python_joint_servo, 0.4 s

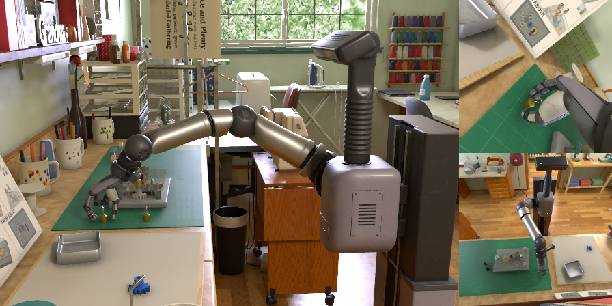R joints 124 15 38 62 -61 -44 36, 678 -95 19, 0 0 -100, 100 0 0, 31, tips 12 17 104, 20 62 105, 5 61 105, -8 34 55. Torso joints 646. Base. Camera 428 1211 496, -6 -97 -23, -100 6 0
arm.servo_j([2.173, 0.255, 0.671, 1.076, -1.065, -0.772, 0.620])
arm.gripper.move(0.031)
arm.move_thumb(0.012, 0.017, 0.104)
arm.move_index(0.020, 0.062, 0.105)
arm.move_middle(0.005, 0.061, 0.105)
arm.move_ring(-0.008, 0.034, 0.055)
torso.move(0.646)
base.move(0.000, 0.000, 0.000)

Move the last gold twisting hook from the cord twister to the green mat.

arm.servo_j([2.206, 0.250, 0.706, 1.013, -1.020, -0.857, 0.555])
arm.move_thumb(0.012, 0.018, 0.104)
arm.move_middle(0.006, 0.061, 0.105)
